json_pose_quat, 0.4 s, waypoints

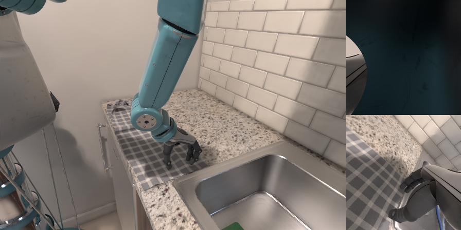R 174 -526 951, 0 0 -100, 71 -70 0, 54, tips 15 13 125, 21 81 126, 4 82 125. L 251 45 963, 14 -11 -98, -76 63 -18, 10, tips 15 -34 124, 21 -59 125, 4 -60 125. Camera -243 -619 1324, 85 25 -46, 30 -95 5
{"right": {"position": [0.174, -0.526, 0.951], "rotation": [0.002, 0.922, 0.387, 0.002], "gripper": 0.054, "thumb": [0.015, 0.013, 0.125], "index": [0.021, 0.081, 0.126], "middle": [0.004, 0.082, 0.125]}, "left": {"position": [0.251, 0.045, 0.963], "rotation": [0.038, -0.422, 0.902, -0.079], "gripper": 0.010, "thumb": [0.015, -0.034, 0.124], "index": [0.021, -0.059, 0.125], "middle": [0.004, -0.060, 0.125]}}

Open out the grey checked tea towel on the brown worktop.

{"right": {"position": [0.171, -0.521, 0.943], "rotation": [0.000, 0.924, 0.383, 0.001], "thumb": [0.015, 0.012, 0.125]}, "left": {"position": [0.251, 0.046, 0.963]}}
